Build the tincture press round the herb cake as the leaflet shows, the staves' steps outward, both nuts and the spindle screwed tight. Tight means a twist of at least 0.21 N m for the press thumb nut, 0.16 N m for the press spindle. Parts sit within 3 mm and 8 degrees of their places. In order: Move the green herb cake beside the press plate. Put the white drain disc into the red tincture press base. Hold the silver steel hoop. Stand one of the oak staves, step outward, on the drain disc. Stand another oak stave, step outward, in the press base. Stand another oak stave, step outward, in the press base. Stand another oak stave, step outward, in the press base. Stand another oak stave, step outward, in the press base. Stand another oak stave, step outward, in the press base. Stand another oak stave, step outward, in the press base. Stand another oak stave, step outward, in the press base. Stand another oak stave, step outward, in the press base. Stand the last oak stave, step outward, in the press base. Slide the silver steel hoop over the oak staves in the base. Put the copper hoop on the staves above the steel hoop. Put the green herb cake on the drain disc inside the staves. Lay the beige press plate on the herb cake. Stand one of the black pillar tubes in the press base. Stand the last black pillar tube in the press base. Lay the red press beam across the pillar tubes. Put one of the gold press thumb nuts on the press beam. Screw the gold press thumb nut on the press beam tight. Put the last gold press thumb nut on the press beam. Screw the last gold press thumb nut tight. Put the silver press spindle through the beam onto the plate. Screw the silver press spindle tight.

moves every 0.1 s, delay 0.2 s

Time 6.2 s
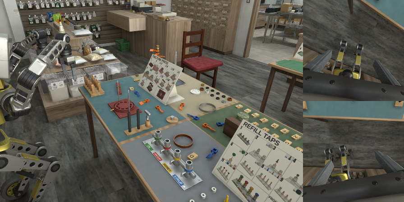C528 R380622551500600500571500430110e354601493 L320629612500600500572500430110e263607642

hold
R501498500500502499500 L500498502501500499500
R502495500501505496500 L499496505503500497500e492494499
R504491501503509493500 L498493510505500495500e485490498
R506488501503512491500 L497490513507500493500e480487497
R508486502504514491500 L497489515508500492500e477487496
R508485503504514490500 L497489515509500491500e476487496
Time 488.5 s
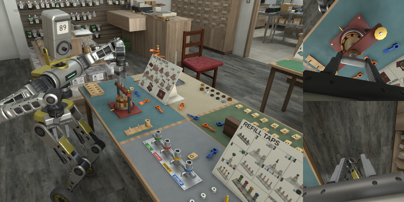C528 R396660455500600500418500443038e327627449 L450652596500600500550500587060e435603666

L501500499500554500500
L501500499500554500500
L500500499500555500500e502504500
L500499499500555500500
L500499499500554501500
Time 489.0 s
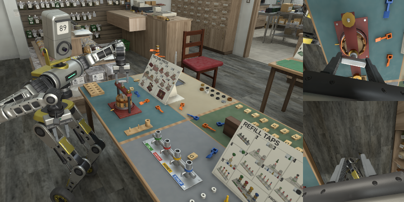C528 R396660455500600500418500443038e327627449 L450652596500600500600500507060e437607666

L500499499500554501500
L500499499500554500500e502505499
L499500499500554500500
L499500499500554501500
L499500499500554501500e502505499
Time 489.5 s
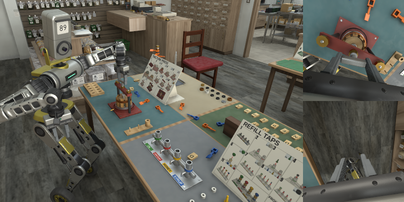C528 R396660455500600500418500443038e327627449 L450652596500600500561500421060e438610665

L499500499500554500500
L499500499500554500500
L500500499500554500500
L500500500500554500500e502504499
L500500500500547500500
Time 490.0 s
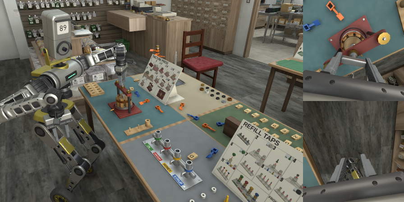C528 R396660455500600500418500443038e327627449 L450652596500600500467500405060e439614665

L500500500500535500500
L500500500500522500500
L500500500500510500500
hold
hold
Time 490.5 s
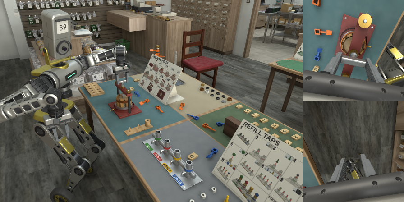C528 R396660455500600500418500443038e327626449 L450652595500600500417500445060e440616665

L500500500500500500518
hold
hold
hold
L500500500500498500500
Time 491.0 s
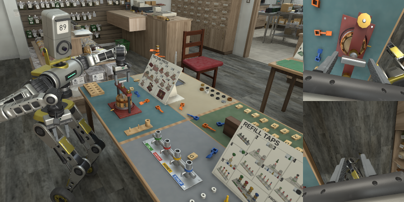C528 R396660455500600500418500443038e327626449 L450652595500600500416500445078e440616665

L500500500500488500500
L500500500500475500500
L500500500500462500500e498494501
L500499500500452500500
L500499500500447500500
L500500500500446500500
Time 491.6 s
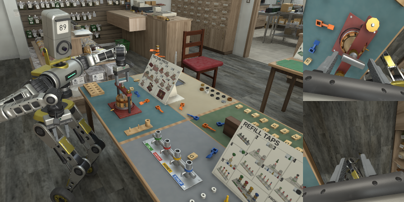C528 R396660455500600500418500443038e327626449 L450653595500600500439500421078e439615665

L500500500500447500500e497493501
L499500500500447500500
L500500500500446500500
L500500500500446500500
L501500500500447500500e498492501
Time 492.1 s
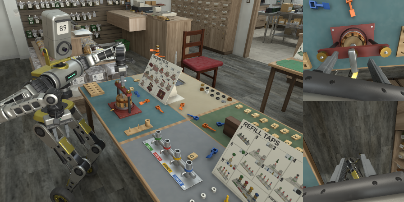C528 R396660455500600500418500443038e327627449 L450652595500600500531500405078e438612665

L500500500500447500500
L500500500500446500500
L500500500499446500500
L500500499499446500500e496492501
L500500500500447500500
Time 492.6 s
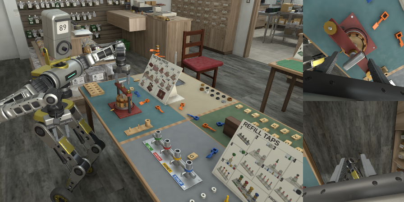C528 R396660455500600500418500443038e327626449 L450652595500600501596500473078e437609665

L500499500501447500500
L500500500500447500500
L499500499500446500500
L499500500500446500500e496491500
L500500500500446500500
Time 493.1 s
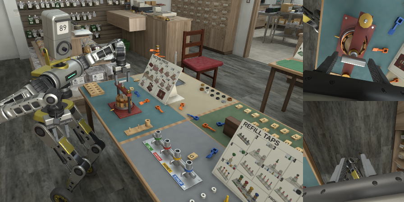C528 R396660455500600500418500443038e327627449 L450652595500600500576500565078e436605666

L500500500500447500500
L500500500500447500500
L500500500500448500500e497491499
L500501500500458500500
L501501500500471500500
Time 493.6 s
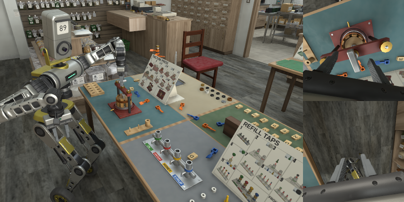C528 R396660455500600500418500443038e327627449 L450652595500600500488500599078e434602666

L501500500501485500500
hold
hold
hold
L500500501500500500495
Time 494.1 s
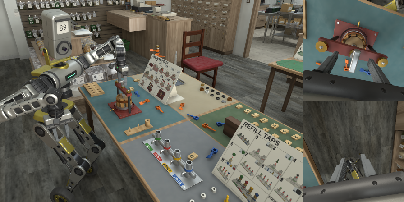C528 R396660455500600500418500443038e327627449 L450652595500600501445500583078e434599665

hold
hold
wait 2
L500500500499500500495
hold
L500501500500500500495
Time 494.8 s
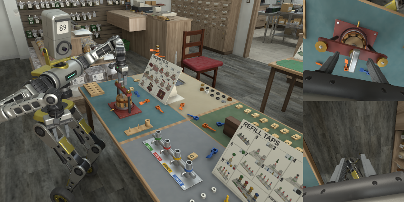C528 R396660455500600500418500443038e327627449 L450652595500600501445499583073e434599665

hold
L500500500500500500495
hold
L500500500500500500495
hold
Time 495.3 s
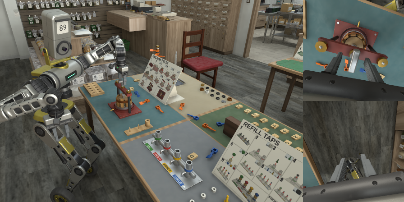C528 R396660455500600500418500443038e327627449 L450653595500600500445500583058e434600666

L500500500500500500495
hold
L500500500500500500495
hold
L500500500500500500495
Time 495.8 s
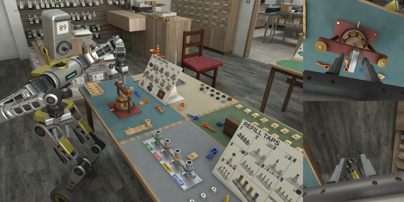C528 R396660455500600500418500443038e327627449 L450653595500600500445500583048e434600666

hold
L500500500500500500495
hold
L500500500500500500495
hold
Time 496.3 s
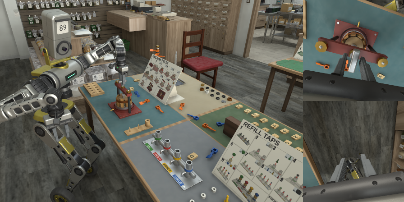C528 R396660455500600500418500443038e327627449 L450653595500600500445500583033e434600666

L500500500500500500495
hold
L500500500500500500495
hold
L500500500500500500495
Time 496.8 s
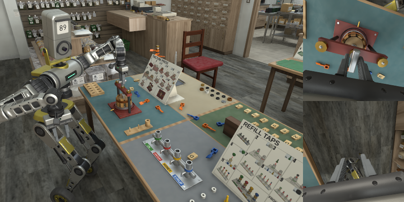C528 R396660455500600500418500443038e327627449 L450653595500600500445500583023e434600666

hold
L501500499500500500495
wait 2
L501500499500507500500
L500500499500518500500
L500500499500532500500
